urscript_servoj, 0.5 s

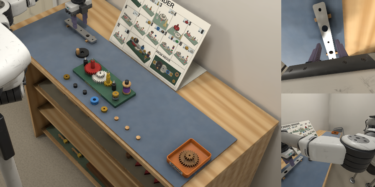R joints -64 94 90 72 86 91 86, 790 296 61, 0 0 -100, 100 -6 0, 44. Torso joints 596. Base. Camera -184 -929 1235, 53 45 -72, 69 -72 5
servoj([-1.1207, 1.6338, 1.5795, 1.2504, 1.5047, 1.5808, 1.5029])
rq_move(153)
set_torso([0.596])
set_base([0.000, 0.000, 0.0000])

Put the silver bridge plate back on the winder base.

servoj([-1.1264, 1.5953, 1.6090, 1.2590, 1.5329, 1.5386, 1.5007])
